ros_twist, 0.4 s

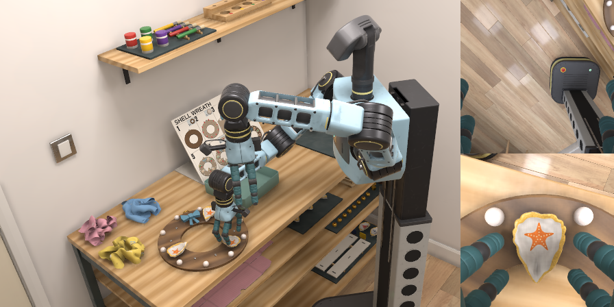R 506 -10 64, 0 1 -100, 55 83 1, 57, tips 19 -35 131, 19 38 131, -19 36 131, -19 -34 131. L 452 358 524, 0 0 -100, 0 -100 0, 112, tips 19 66 131, 19 -66 131, -19 -66 131, -19 66 131. Base. Camera 495 1372 1242, -2 -85 -53, -99 8 -10

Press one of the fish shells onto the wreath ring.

right_twist: {linear: {x: 0.002, y: 0.000, z: 0.003}, angular: {x: 0.00, y: 0.00, z: 0.00}}
right_gripper: {position: 0.055}
right_thumb: {thumb_x: 0.000, thumb_y: 0.000, thumb_z: 0.000}
right_index: {index_x: 0.000, index_y: 0.000, index_z: 0.000}
right_middle: {middle_x: 0.000, middle_y: 0.000, middle_z: 0.000}
right_ring: {ring_x: 0.000, ring_y: 0.000, ring_z: 0.000}
left_twist: {linear: {x: 0.000, y: 0.000, z: 0.000}, angular: {x: 0.00, y: 0.00, z: 0.00}}
left_gripper: {position: 0.112}
left_thumb: {thumb_x: 0.000, thumb_y: 0.000, thumb_z: 0.000}
left_index: {index_x: 0.000, index_y: 0.000, index_z: 0.000}
left_middle: {middle_x: 0.000, middle_y: 0.000, middle_z: 0.000}
left_ring: {ring_x: 0.000, ring_y: 0.000, ring_z: 0.000}
cmd_vel: {linear: {x: 0.000, y: 0.000}, angular: {z: 0.000}}
